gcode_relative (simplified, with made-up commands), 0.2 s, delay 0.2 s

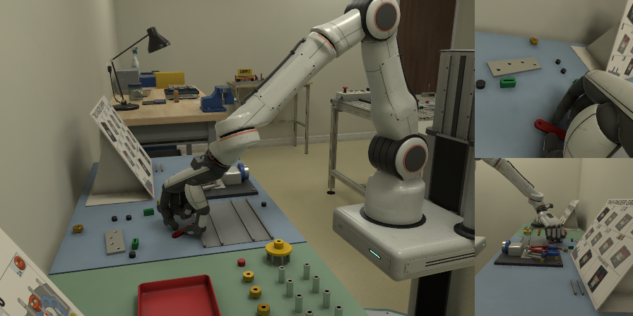R 634 -38 819, 10 7 -99, 60 -80 0, 10, tips 24 44 155, 25 90 157, 9 62 105, -14 57 94, -30 56 85. Base. Camera 765 870 1264, -28 -92 -28, -96 29 -2

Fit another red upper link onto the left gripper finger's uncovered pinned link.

G91 G1 X0.0 Y0.0 Z0.0 A0.0 B0.0 C0.0 S1.4
M100 (index) 1.0 -2.3 0.2
